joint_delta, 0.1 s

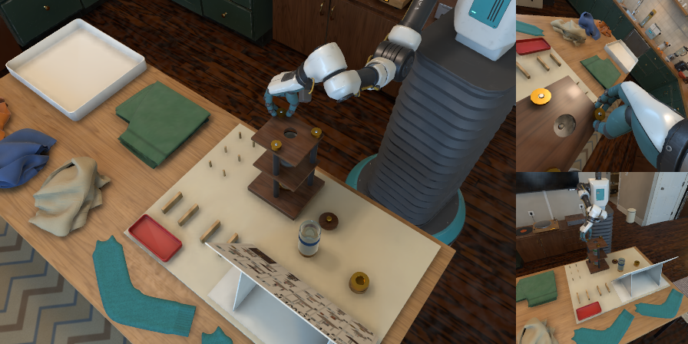R joints 51 -12 68 -43 -101 57, 603 -211 288, 1 0 -100, 43 -90 0, 24, tips 13 26 124, 26 64 126, 7 66 126, -10 43 56, -22 42 51. Torso joints 417. Base. Camera 1181 375 1199, -36 -44 -83, -74 67 -3

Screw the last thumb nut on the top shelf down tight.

R501500498500500501513t502494500i500509500m500506500r500497503l501497503 B500500500
